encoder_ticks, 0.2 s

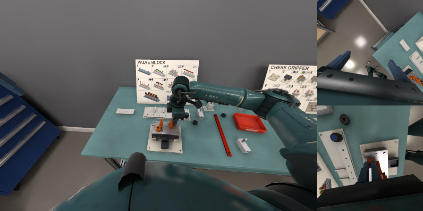R joints 69 41 -77 110 -106 94 -14, 418 -153 961, 0 0 -100, -99 17 0, 8. L joints -3 118 16 111 -69 81 -133, 403 400 1210, 24 8 -97, 34 -94 0, 110. Torso joints 466. Base. Head -10 45. Camera 109 -14 1396, 70 -12 -71, -17 -98 0
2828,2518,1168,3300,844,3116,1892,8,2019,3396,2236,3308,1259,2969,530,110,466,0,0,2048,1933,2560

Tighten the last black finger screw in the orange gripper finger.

2838,2519,1156,3296,849,3108,1737,23,2019,3396,2236,3308,1259,2969,530,110,466,0,0,2048,1934,2560
